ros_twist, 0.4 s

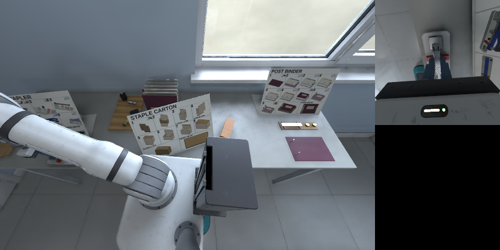R 680 -126 83, 0 0 -100, 7 -100 0, 12. Base. Head -85 58. Camera -70 81 793, 5 -53 -85, -100 -9 0

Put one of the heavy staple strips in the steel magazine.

twist: {linear: {x: 0.005, y: 0.005, z: -0.008}, angular: {x: 0.00, y: 0.00, z: 0.00}}
gripper: {position: 0.010}
cmd_vel: {linear: {x: 0.000, y: 0.000}, angular: {z: 0.000}}
head: {pan: 0.00, tilt: 0.00}
